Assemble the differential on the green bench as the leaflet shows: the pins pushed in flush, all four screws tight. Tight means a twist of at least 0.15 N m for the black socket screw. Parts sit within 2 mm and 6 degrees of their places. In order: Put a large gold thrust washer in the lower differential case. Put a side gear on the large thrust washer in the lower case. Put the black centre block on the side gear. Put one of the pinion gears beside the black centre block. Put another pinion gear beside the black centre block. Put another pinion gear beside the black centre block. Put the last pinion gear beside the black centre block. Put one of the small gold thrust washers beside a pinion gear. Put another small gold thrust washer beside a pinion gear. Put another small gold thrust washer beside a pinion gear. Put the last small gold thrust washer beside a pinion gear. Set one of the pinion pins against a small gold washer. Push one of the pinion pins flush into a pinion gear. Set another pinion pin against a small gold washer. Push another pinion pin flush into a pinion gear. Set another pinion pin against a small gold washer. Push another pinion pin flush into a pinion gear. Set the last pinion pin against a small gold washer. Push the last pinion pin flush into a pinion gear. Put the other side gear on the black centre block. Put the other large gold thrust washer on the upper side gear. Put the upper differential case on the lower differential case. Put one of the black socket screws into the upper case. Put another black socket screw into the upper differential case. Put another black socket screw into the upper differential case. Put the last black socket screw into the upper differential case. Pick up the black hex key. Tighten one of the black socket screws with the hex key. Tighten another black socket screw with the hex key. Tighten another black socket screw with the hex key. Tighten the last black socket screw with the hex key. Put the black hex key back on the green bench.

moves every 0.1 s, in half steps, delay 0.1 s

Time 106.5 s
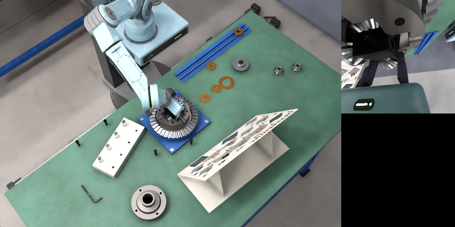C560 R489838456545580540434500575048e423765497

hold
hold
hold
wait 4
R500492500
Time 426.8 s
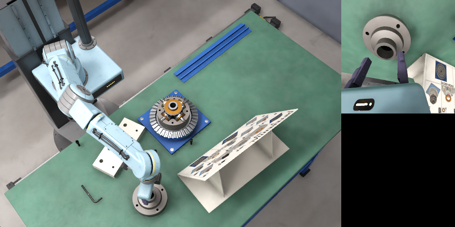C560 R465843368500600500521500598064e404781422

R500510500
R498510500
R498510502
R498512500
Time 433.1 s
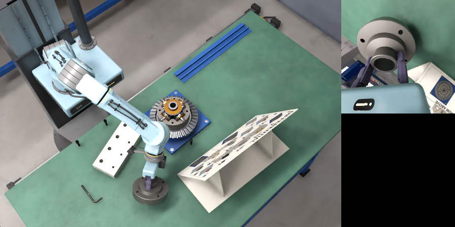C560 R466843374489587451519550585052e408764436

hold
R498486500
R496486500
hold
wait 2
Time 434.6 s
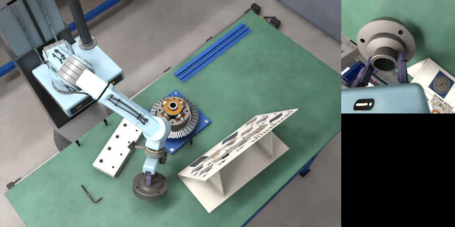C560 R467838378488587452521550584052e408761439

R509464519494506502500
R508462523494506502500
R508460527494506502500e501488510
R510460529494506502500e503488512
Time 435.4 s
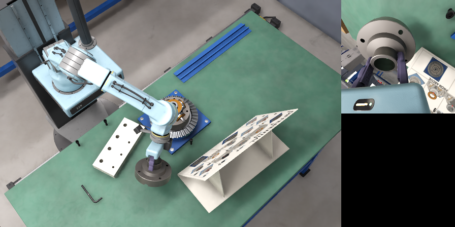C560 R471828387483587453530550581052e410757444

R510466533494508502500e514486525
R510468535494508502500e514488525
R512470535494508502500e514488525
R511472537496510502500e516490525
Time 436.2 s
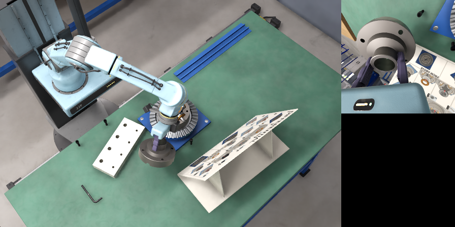C560 R476819402476586455541550576052e414753453

R511478537496508502500e516494523
R511478539496510502500e516494523
R511476537494510502500e516494523
R513476537494508502500e516496523
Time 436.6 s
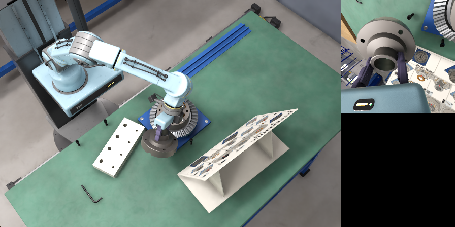C560 R479816410473587458547550573052e417752456

R511478537496508502500e516498523
R509478537496508504500e516496523
R509480537496508504500e514496523
R510482535496506502500e514496523
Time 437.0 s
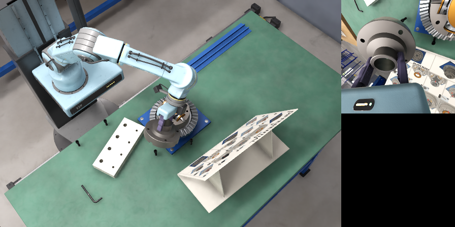C560 R482813418470587460552550569052e420752461

R510484535496506502500
R511482537496508502500
R513482539496508502500
R513482539496506504500
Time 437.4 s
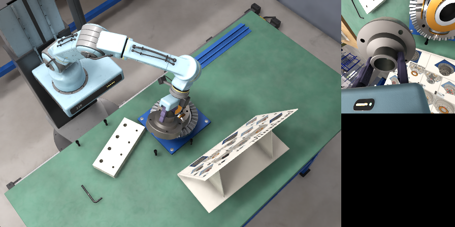C560 R485812426469587462557549566052e423751464

R509482539496506504500
R509484539496508502500
R509484541496508502500
R509484543498508504500
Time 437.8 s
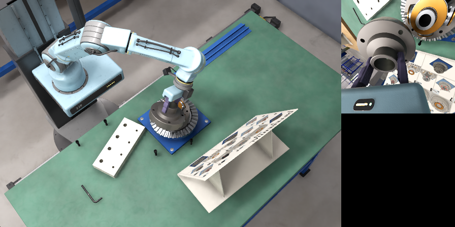C560 R487810434467587464561549563052e425751468

R509484541498506504500
R511488537496506502500
R512492535496506502500
R510494533498504502500
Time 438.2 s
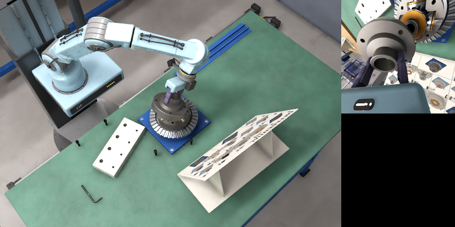C560 R490810443466588466565548559052e428752472

R506496526500502502500
R504498522500502502500
R505502518498502502500
R503504516498502502500
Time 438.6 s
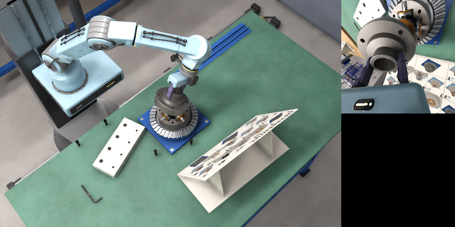C560 R492811448467589469567545559052e429753472

R501504514500500502500
R501502510500500502500
R499500508500500502500
R500500506498500502500
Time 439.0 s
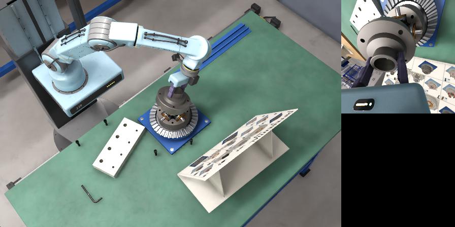C560 R493814451468590472568543560052e429753472

R498498506498500502500
R499496508498498502500
R500494506
hold
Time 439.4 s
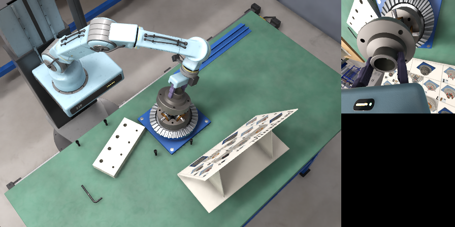C560 R493816452470591473568541561052e429753471

hold
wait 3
R496490504
hold
hold
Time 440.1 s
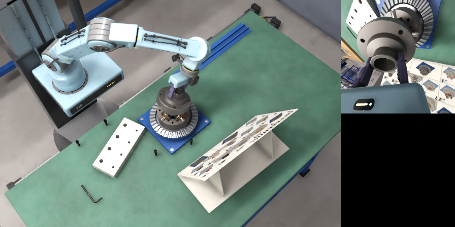C560 R493817452470591473568541561052e429753471

hold
R498490500498500504500
R498490500500500502500
R498490498502500498500
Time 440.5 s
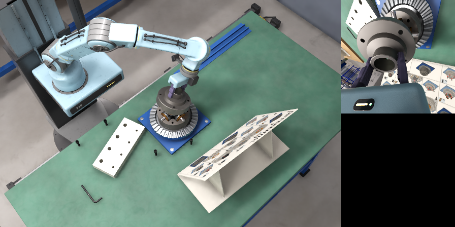C560 R493817452470592474569540561052e429753471

R496490498504500494500
R492492497504500494500
R492492497507500492500
R494490498509500491500
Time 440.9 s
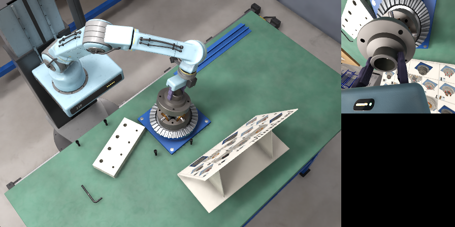C560 R493818451478596480571530564052e424751467

R492490497509500491500
R492490497507500490500
R494490498507500490500
R494490498509500491500
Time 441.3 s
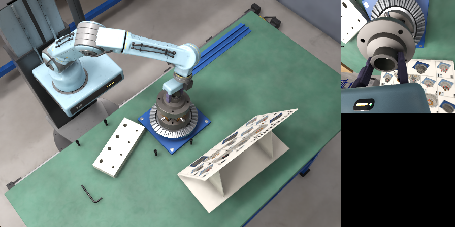C560 R492818450488599489574516566052e419749463

R492490497509500493500
R492490497507500492500
R494492498504500494500
R494492500504500496500
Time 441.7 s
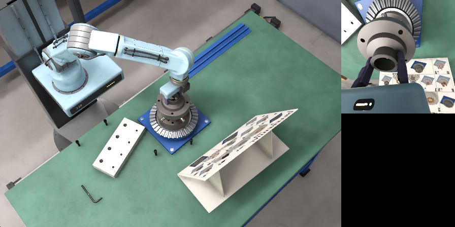C560 R491819450496600497575505566052e414748460

R494494500502500498500
R494494500500500498500e487502485
R496494502e491502487
R496494500500500502500e498498498
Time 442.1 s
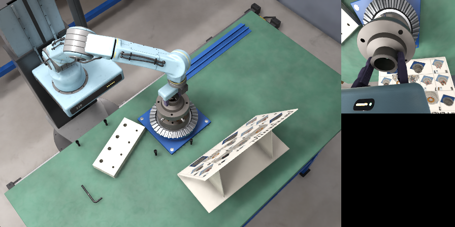C560 R490820449499600499575501567052e412748457

R498494502e500498504
R498496500e502498506
R498494500498500502500
R498494500
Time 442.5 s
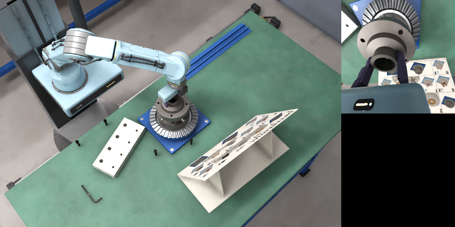C560 R490822449499600500575501567052e412749456

R498494500
R498496500
R498496500
R496496500
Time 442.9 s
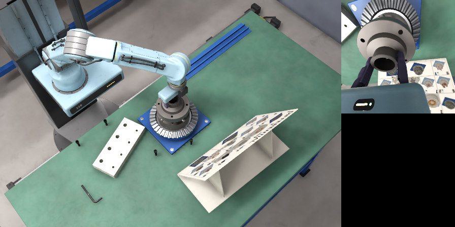C560 R490823449500600500574500567052e412749456

R498494500
R498498500
R498500500
R498488500
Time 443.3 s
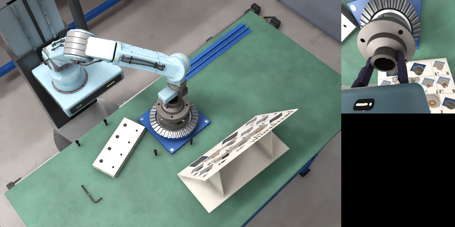C560 R490823449500600500575500567052e412749456

hold
hold
hold
hold
hold
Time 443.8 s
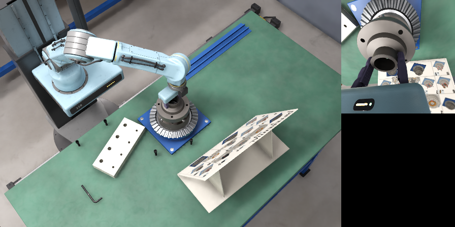C560 R490823449499600500575500567052e412749456

hold
R498490502
R498492502
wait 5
R500494500
R498492500
R496492500
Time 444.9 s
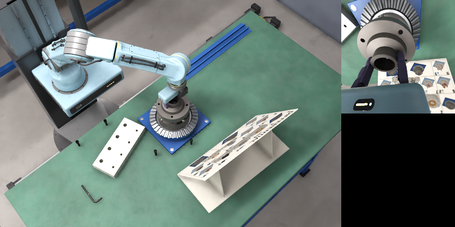C560 R490823449500600500575500567052e412749456

hold
R496492502
hold
R498492504
hold
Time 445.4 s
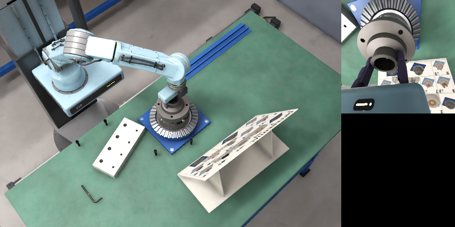C560 R490823449500600500575500567052e412749456

R500492504
R502492502
R504492500
hold
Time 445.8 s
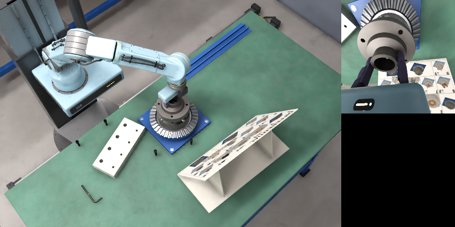C560 R490823450499600500575501567052e413749456

R498490500
hold
R498490500
R498492502498502500500
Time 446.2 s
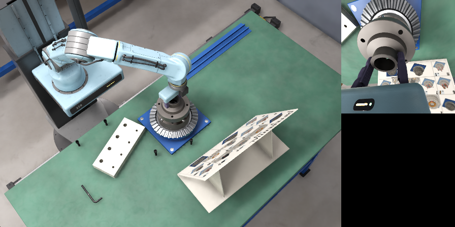C560 R491824450499600500575501567052e413749456

R498494502
R498494500500502502500
R498494500498502504500
R498492500498500504500
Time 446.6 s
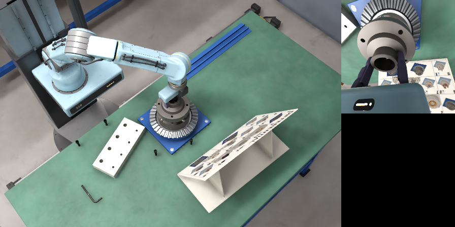C560 R491824450499600499576502566052e413749457

R498490500496500504500
R498490498494500504500
hold
R498490500
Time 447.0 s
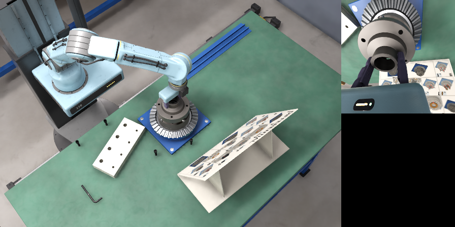C560 R490824450497600497576504565052e414749457

R498492500
R498494500498500504500
R498494500
R498494500
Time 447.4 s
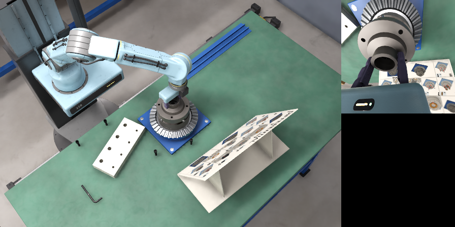C560 R490825449497600497575504565052e414750457

hold
R498492502
R498492502
R498494502
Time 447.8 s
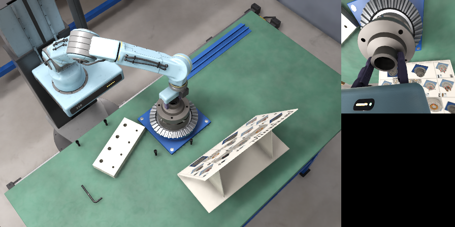C560 R491826449497600497575504565052e414750457

R498494500
R498494500
hold
R498496500
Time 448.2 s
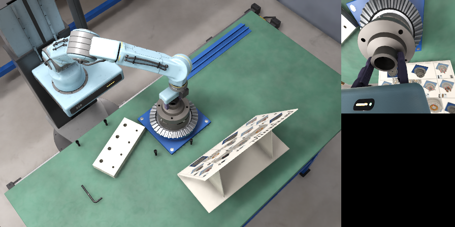C560 R491827450497600497575504566052e415750457

R498494500
R498490500496500502500
hold
R498490500
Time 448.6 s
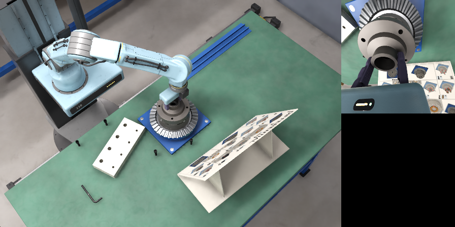C560 R491828450497600497575504566052e415750457

R498492500
R498494500498500502500
hold
R498496502498498504500
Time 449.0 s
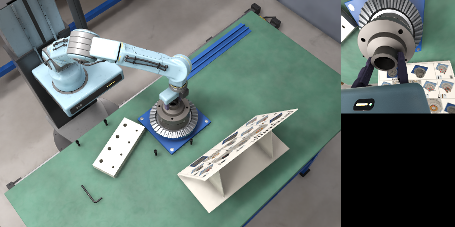C560 R491828450498600497575503566052e415750456

R498494502498498504500
R498494502498500502500
R498492502498500502500
hold
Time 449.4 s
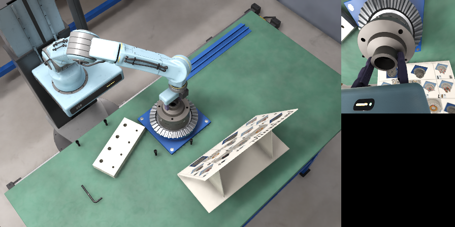C560 R491828449499600498575503566052e414750456

R500488500
hold
hold
hold
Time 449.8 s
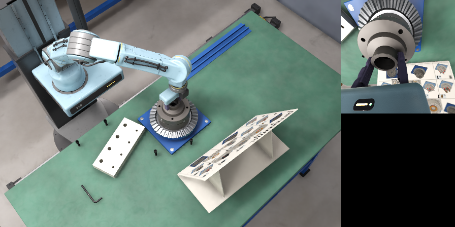C560 R491828450498600498575503567052e414750456

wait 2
R498492500
R498498500498500500500
R498502500500500500500
R498502502
R498504502498500504500
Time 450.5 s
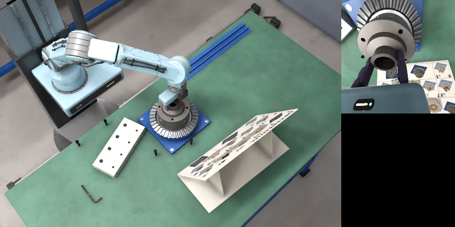C560 R491828449500600499575501567052e414750455

R498504502498500502500
hold
R498504502500500502500
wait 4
R498502502
hold
hold
R500488500498500502500
hold
hold
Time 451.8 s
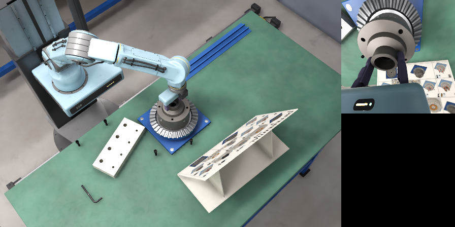C560 R491828449500600499575500567052e413750456

hold
hold
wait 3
R498500500500500500515
R498504502500500500508
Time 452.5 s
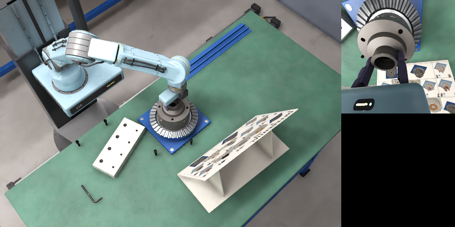C560 R491828449501600499575500567053e413750455

R496512502
R496514502
R498508500
R502504500502500500500
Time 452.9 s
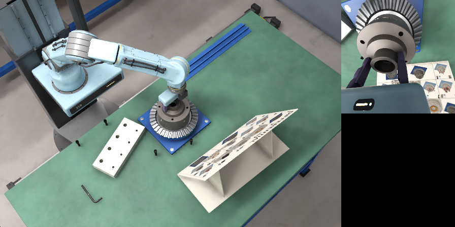C560 R490830450501600499575500567060e414750455

R504502502
R504502502500500500505
hold
hold
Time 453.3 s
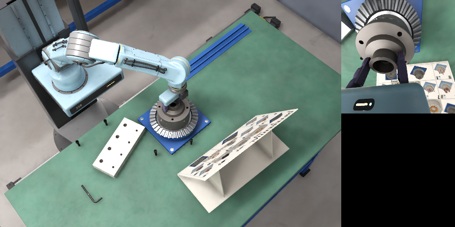C560 R491830450500600499575500567065e414751455

R498502500500500500497
hold
R500502500
hold
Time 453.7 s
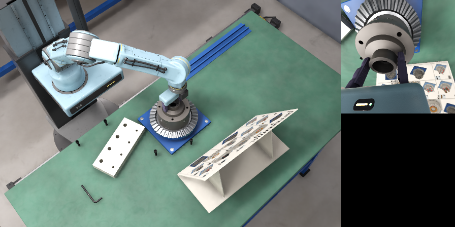C560 R491830450500600499575500567062e414751455

hold
R500494500
R500484500502500500500
R500472500
R500466498
R502462496502496500500
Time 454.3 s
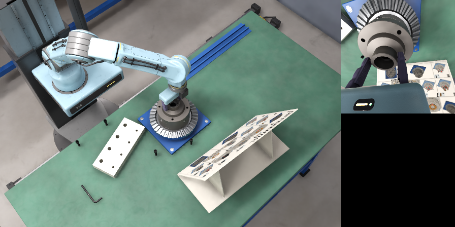C560 R491825450500600500575500567062e413749457

R505462490502490500496
R507474484500480500500
R509490481500470500496
R512500475500466500500
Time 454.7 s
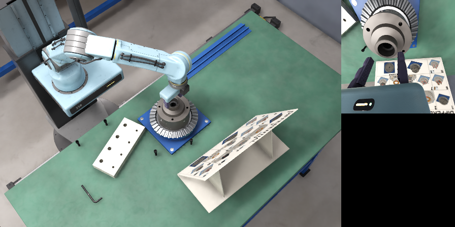C560 R492819448500600501567499575056e413750456

R512502473500466500496
R512500473500466500500
R510498473500466500497e507520480
R510498473500466500500
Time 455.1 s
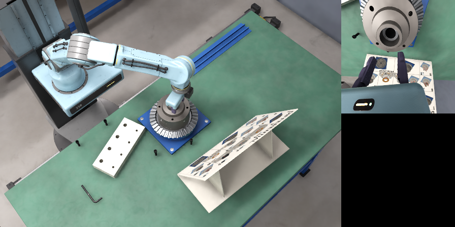C560 R494819442500600501548499588050e415752453

R510498473500466500497
R510498475500466500500
R510498473500466500496
R510500473500466500500
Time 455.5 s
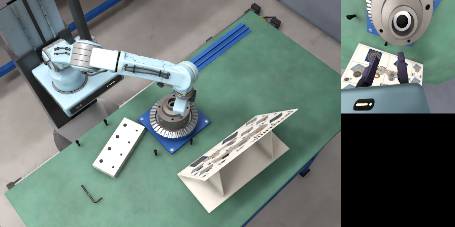C560 R497818436499600501520499598043e418758450

R512502475500466500496
R510506475500466500500
R510512477500466500495
R508518476500466498500
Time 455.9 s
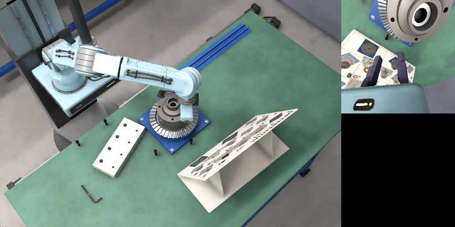C560 R499819431499600501496499600037e420761448

R508522478500466498496
R506522478498466500500
R508524478498466500495e507526482
R508528478500466500500
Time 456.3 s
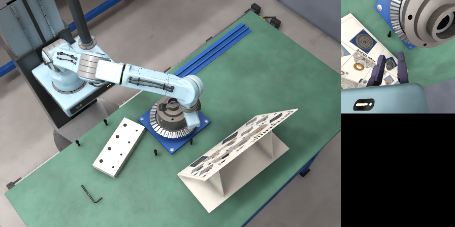C560 R500824425499600500467499594026e422767444

R504536478500470500500
R505550486500478500500
R503564492500488500500
R500566496
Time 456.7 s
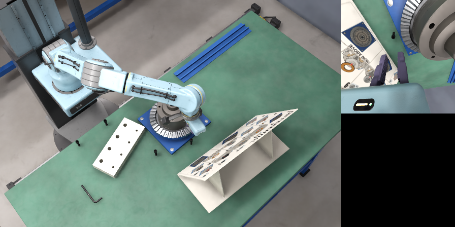C560 R502833421499600501449499586023e424773440

R496560500
R498554502
R500548500
R500536500
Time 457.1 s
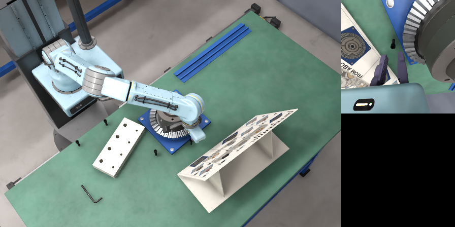C560 R501846421499600500448499586023e424777437

R500530500
R500526500e501516488
R500524500
R498522498
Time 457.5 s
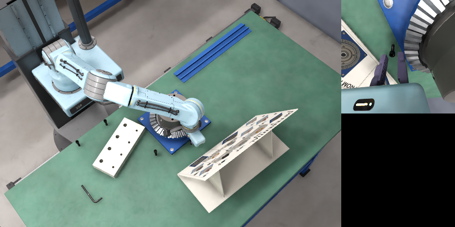C560 R501853421499600500448499586023e425780435

R500518500
hold
hold
hold
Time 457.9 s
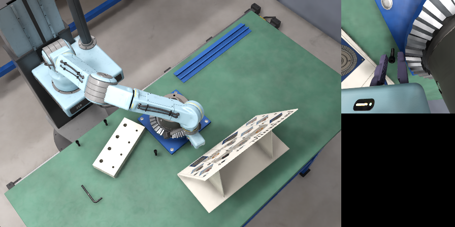C560 R501856421499600500448499586023e425782435

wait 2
R502500498
hold
R502502500
hold
